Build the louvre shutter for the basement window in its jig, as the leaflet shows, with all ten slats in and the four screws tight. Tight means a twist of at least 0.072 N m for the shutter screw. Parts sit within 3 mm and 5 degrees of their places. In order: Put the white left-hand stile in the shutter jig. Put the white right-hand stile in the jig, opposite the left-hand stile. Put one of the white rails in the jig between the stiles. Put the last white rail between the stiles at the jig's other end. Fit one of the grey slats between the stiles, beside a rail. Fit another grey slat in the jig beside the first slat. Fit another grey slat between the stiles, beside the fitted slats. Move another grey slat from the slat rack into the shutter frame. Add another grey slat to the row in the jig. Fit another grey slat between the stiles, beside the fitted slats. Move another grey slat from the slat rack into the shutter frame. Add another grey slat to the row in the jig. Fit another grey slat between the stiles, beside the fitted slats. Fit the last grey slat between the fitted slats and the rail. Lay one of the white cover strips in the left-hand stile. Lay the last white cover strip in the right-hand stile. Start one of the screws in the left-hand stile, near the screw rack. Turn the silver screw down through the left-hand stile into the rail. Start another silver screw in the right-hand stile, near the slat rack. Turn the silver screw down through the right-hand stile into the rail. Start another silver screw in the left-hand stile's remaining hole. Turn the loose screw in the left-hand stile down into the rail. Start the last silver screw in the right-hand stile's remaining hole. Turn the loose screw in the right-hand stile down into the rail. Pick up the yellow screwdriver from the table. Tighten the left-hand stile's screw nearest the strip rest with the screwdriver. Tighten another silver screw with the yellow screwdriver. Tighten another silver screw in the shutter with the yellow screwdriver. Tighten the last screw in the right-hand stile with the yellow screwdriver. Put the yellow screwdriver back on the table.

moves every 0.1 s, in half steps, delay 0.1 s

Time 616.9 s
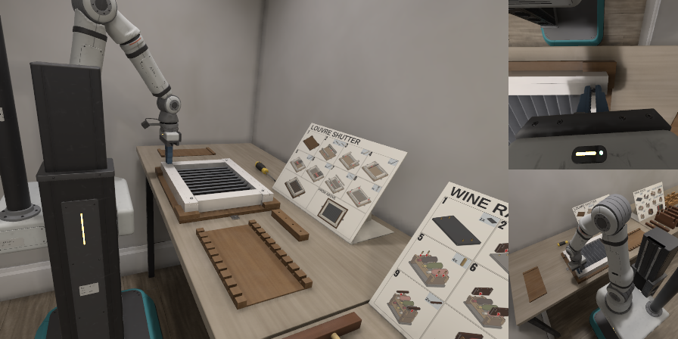C518 R423590537500600500448500586008e382460492

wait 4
R500502500
hold
hold
R500502500500522500500
R500502500500548500500
R500502500500580500500
R500502500500602500500
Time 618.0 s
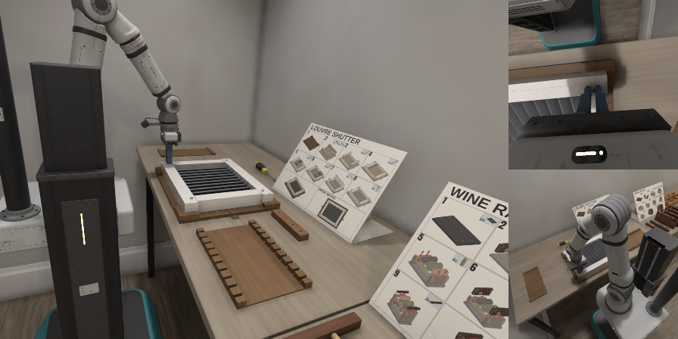C518 R423590537500600500462500593008e382460492

R500502500500612500500
R500502500500614502500
R500502500500616502500
R500502500500616500500
R500502500498616500500
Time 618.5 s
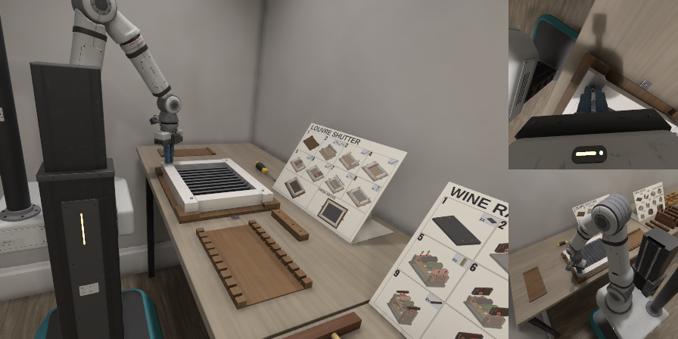C518 R424590537499600501554500584008e382460492

R500502500500616500500
R500502500500616502500
R500500500500614500500
R500500500498614502500
R500500500500614500500
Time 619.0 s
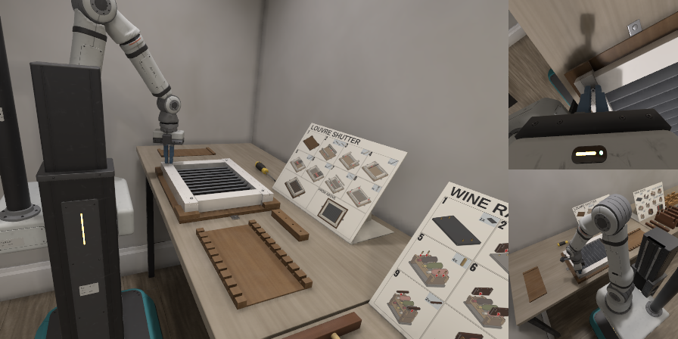C518 R424590536500600501600500497008e382460492

R500500500500616500500
R500500500500614500500
R500500500500614502500
R500500500500614502500
R500500500500614500500
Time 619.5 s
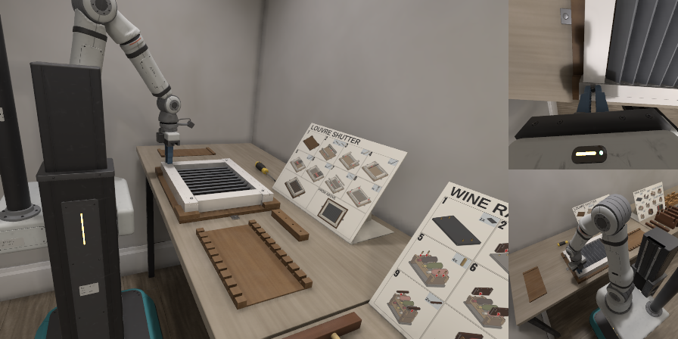C518 R423590536500600500550500413008e382460492

R500500500500614500500
R500500500500614500500
R500500500500616502500
R500500500500616500500
R500500500500614500500
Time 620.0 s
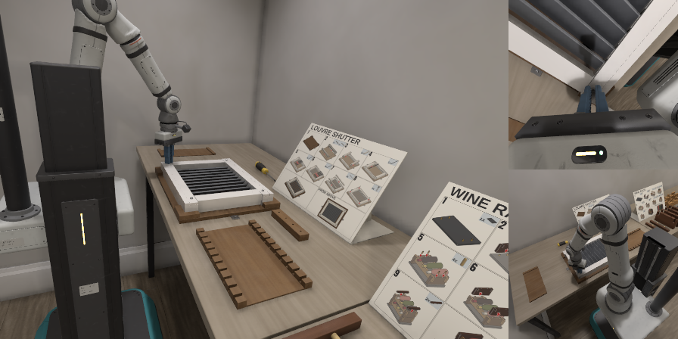C518 R423590536500600500461500408008e383460492

R500500500500614500500
R500500500500614500500
R500500500500614500500
R500500500500610500500
R500500500500592500500
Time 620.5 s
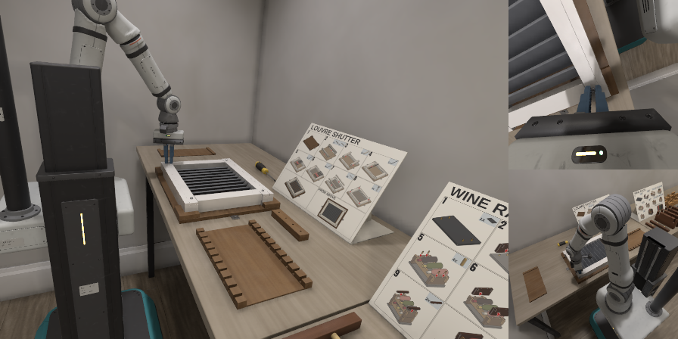C518 R423590536500600500401500486008e382460492

R500500500500568500500
R500500500500536500500
R500500500500514500500
hold
hold
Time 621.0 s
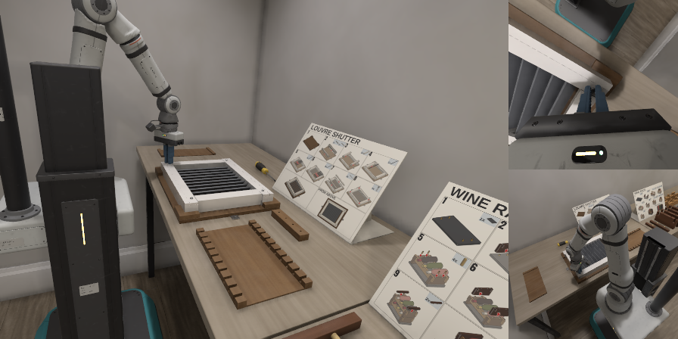C518 R423590537500600500411500545008e382460492

R500500500500498500514
R500500500500498500507
hold
hold
hold
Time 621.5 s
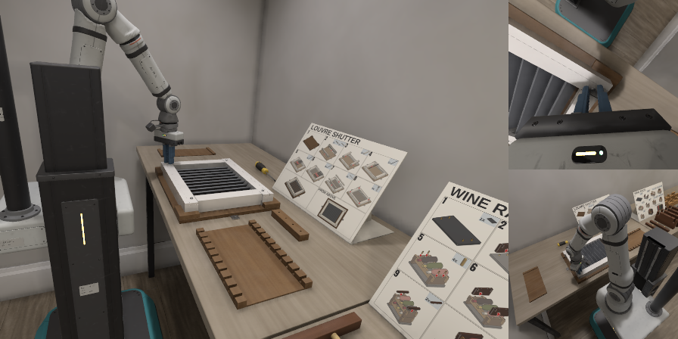C518 R423590537500600500411500545015e382460492

hold
R500500500500498500500
R500500500500478500500
R500500500500452500500
R500500500500422500500
R500500500500400500500
R500500500500390500500
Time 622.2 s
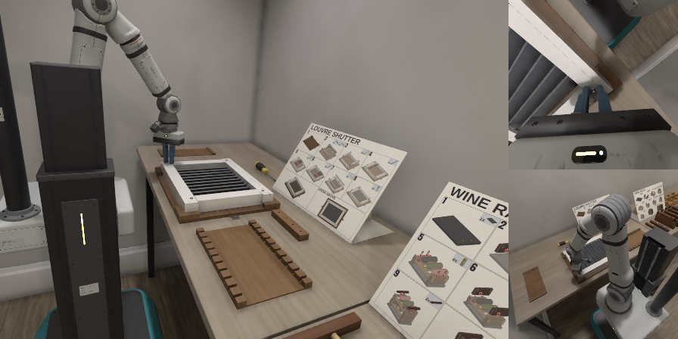C518 R423590537500600500403500524015e382460492

R500500500500386500500
R500500500500386500500
R500500500500386500500
R500500500500386500500
R500500500500384500500
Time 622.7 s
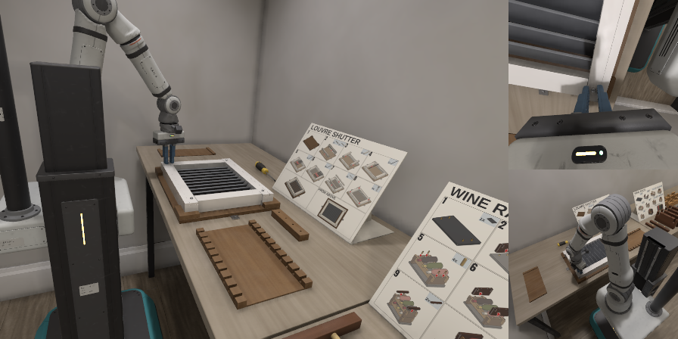C518 R423590536500600500434500425015e383460492

R500500500500386500500
R500500500500386500500
R500500500500386500500
R500498500500386500500
R500498500500386500500
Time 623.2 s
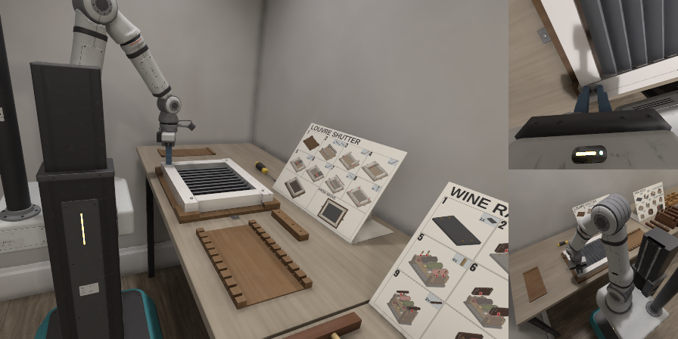C518 R423590536500600500530500405015e383460492

R500500500502384500500
R500500500502384500500
R500500500500386498500
R500500500500386498500
R500500500500386500500
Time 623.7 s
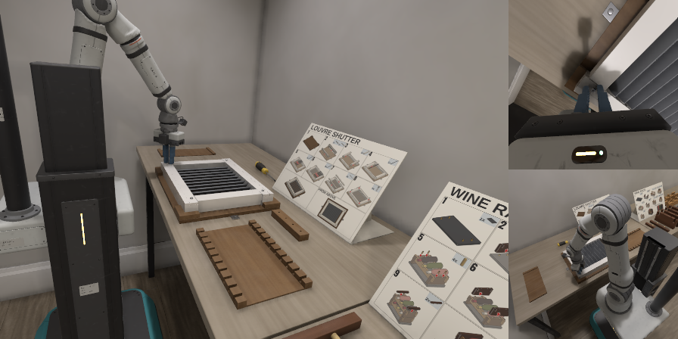C518 R424590536500600501594501467015e383460492

R500500500500386500500
R500500500500386500500
R500500500500386498500
R500500500500386498500
R500500500500386500500
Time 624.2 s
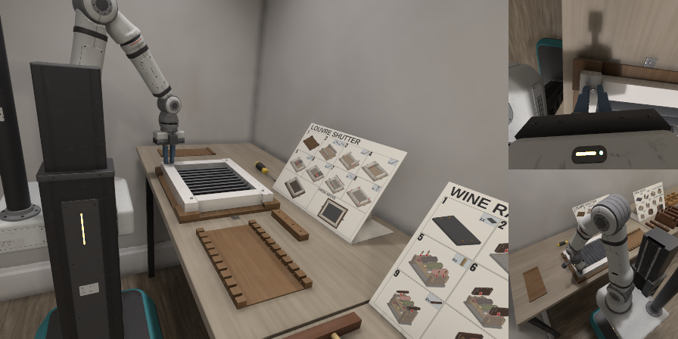C518 R424590537500600500571500571015e383460492

R500500500500386500500
R502500500502386500500
R500498500502388500500
R500498500500408500500
R500500500500434500500
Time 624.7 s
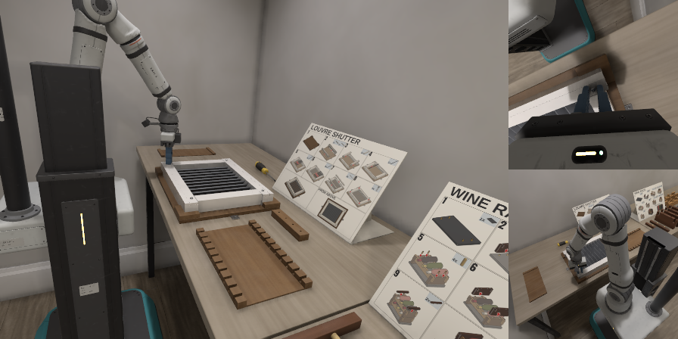C518 R424590537500600501477499597015e383460492

R500500500500464500500
R500500500500486500500
hold
R500500500500500500486
hold
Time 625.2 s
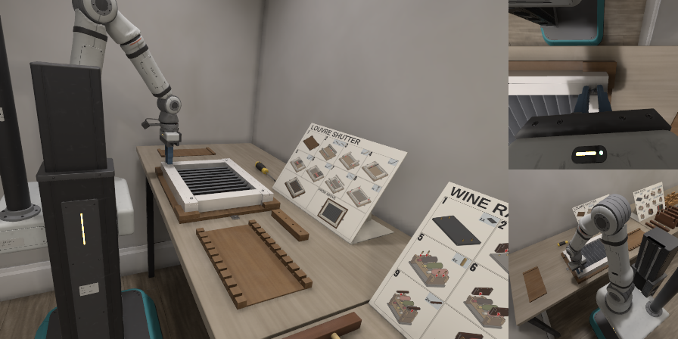C518 R423590537500600500448499585015e383460492

hold
hold
hold
hold
R500500500500524500500
R500500500500550500500
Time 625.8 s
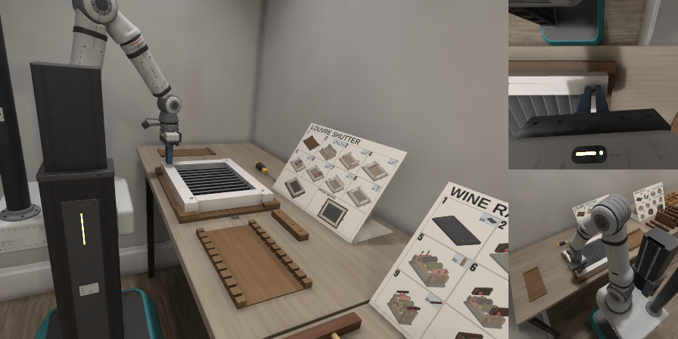C518 R423590537500600500449499586008e383460492

R500500500500580500500
R500500500500600500500
R500500500500612500500
R500500500500614500500
R500500500500614502500
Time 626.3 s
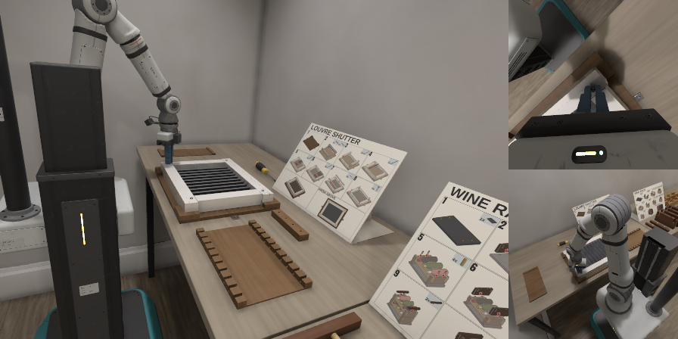C518 R424590537500600501527499596008e383460492

R500500500500614502500
R500500500500614502500
R500500500498614500500
R500500500498616500500
R500500500500616500500
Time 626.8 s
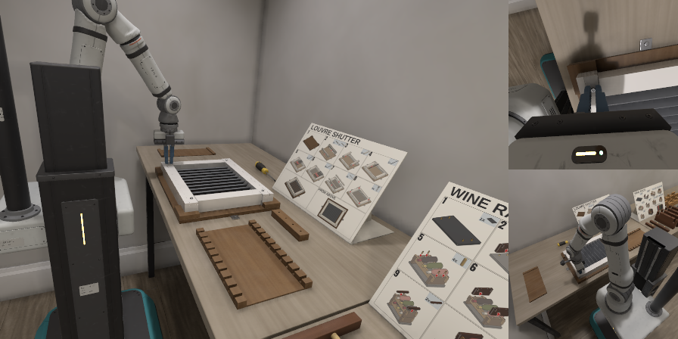C518 R424590536500600500596500527008e383460492

R500500500500614500500
R500500502500614502500
R500500502500614502500
R500500502500616500500
R500500500500614500500
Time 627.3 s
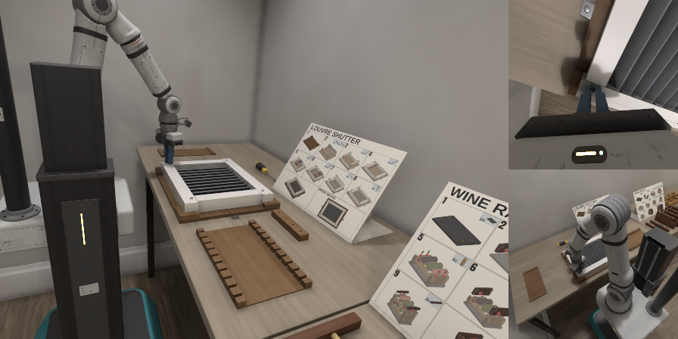C518 R424590536500600500573500432008e383460492

R500500500500614500500
R500500500500614500500
R500500500500616500500
R500500500500616500500
R500500500500614500500
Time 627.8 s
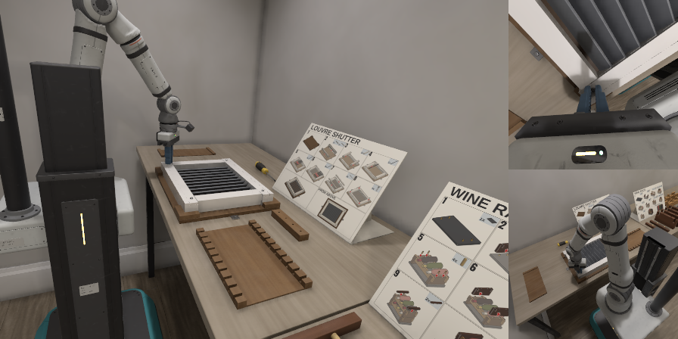C518 R423590536500600500479500402008e383460492

R500500500500614500500
R500500500500614500500
R500498500500614500500
R500498500500614500500
R500498500500616500500
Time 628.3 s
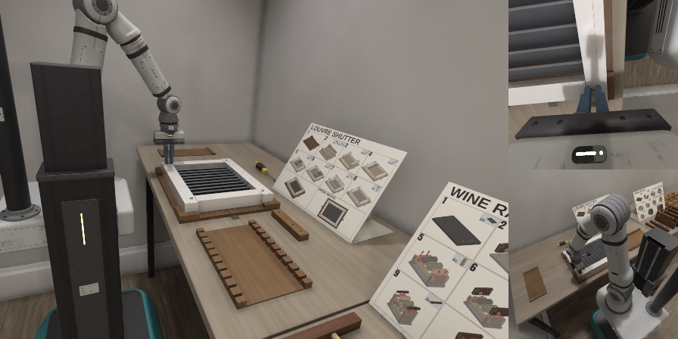C518 R423590536500600500406500467008e383460492

R500498500500612500500
R500498500500592500500
R500498500500566500500
R500498500500536500500
R500498500500514500500
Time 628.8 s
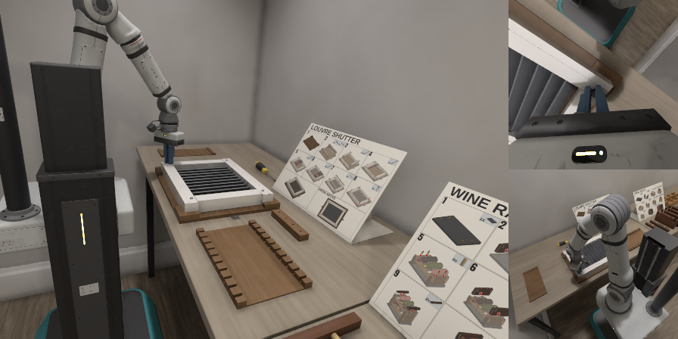C518 R423590537500600500410500544008e383460492

hold
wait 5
R500496498
hold
hold
hold
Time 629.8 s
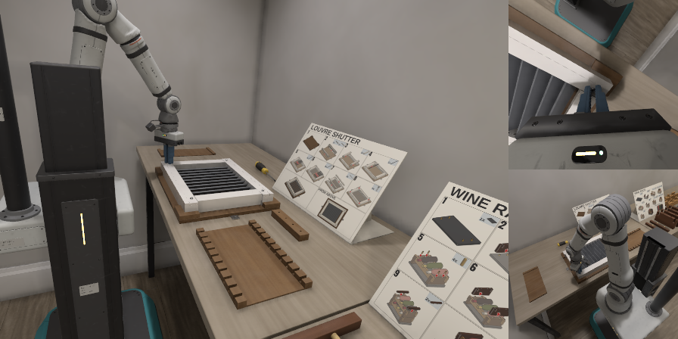C518 R423590537500600500411500546008e383460492

R500498500
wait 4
R500498500500500500514
R500498500500500500507
hold
hold
R500500500500490500500
R500500500500468500500
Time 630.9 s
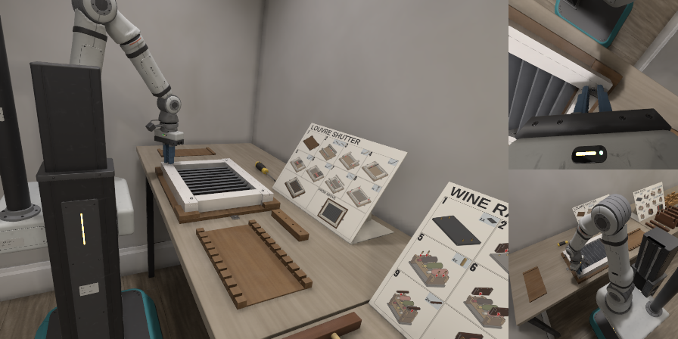C518 R423590537500600500411500546015e382460492

R500500500500440500500
R500500500500412500500
R500500500502394500500
R500500500502388500500
R500500498500386500500
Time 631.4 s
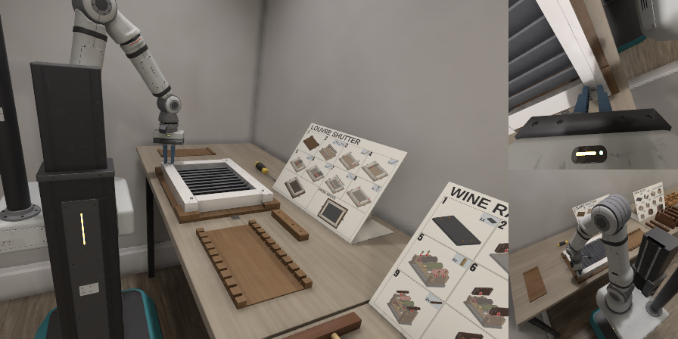C518 R423590536500600501402500479015e382460492

R500500500500384500500
R498500500500384500500
R500498500500386500500
R500498500500386498500
R500500500500386498500
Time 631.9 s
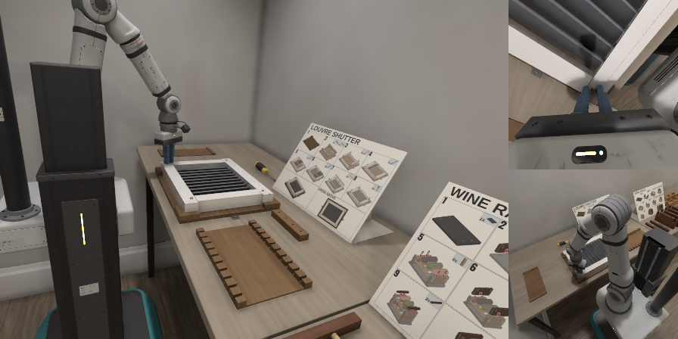C518 R423590536500600500467500406015e382460492

R500500500500386500500
R500500500500386500500
R500500500500386500500
R500500500500384500500
R500500500500386500500
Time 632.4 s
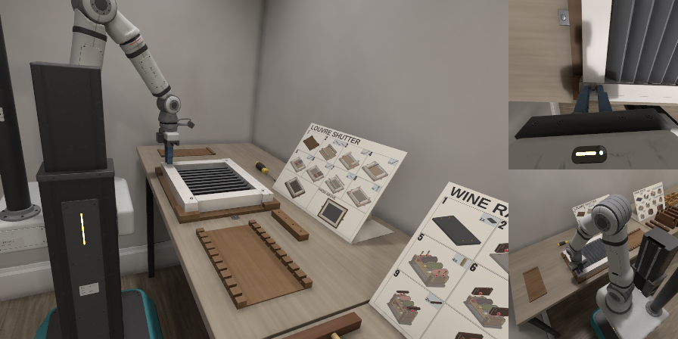C518 R423590536500600501555500417015e382460492

R500500500500386500500
R500500500500386498500
R500500500500384498500
R500500500500386500500
R500498500500386500500
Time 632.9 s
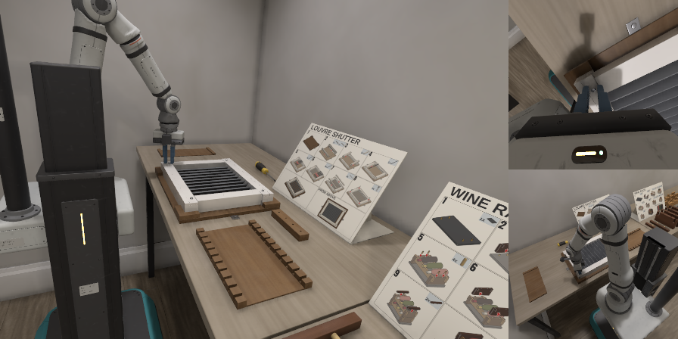C518 R424590536500600500599500515015e382460492

R500500500500386500500
R500500500500384500500
R500500500500386500500
R500500500502386500500
R500500500502386500500
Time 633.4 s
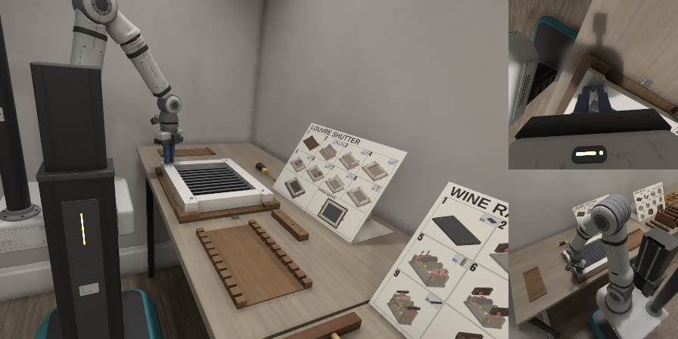C518 R424590537499600500539500592015e383460492

R500500500500386498500
R500500500500396498500
R500500500500416500500
R500498500500444500500
R500498500500474500500
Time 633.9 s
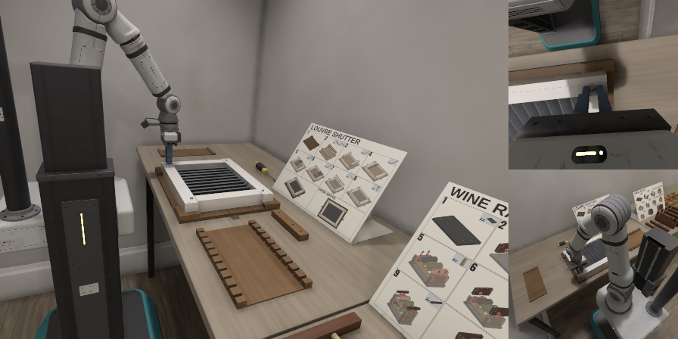C518 R423590537500600500454500589015e382460492

R500500500
hold
R500500500500500500485
hold
R500500500
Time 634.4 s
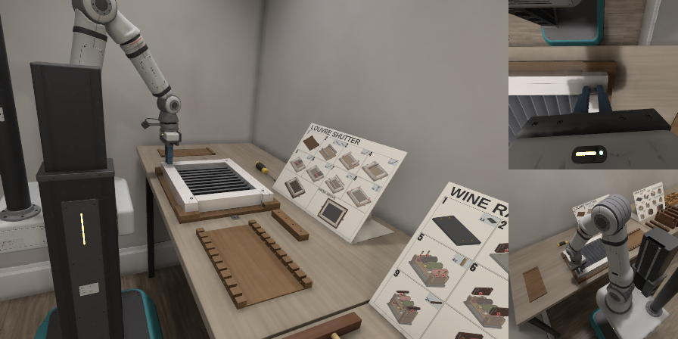C518 R423590537500600500448500585015e382460492

hold
hold
hold
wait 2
R500500500500522500500
R500500500500546500500
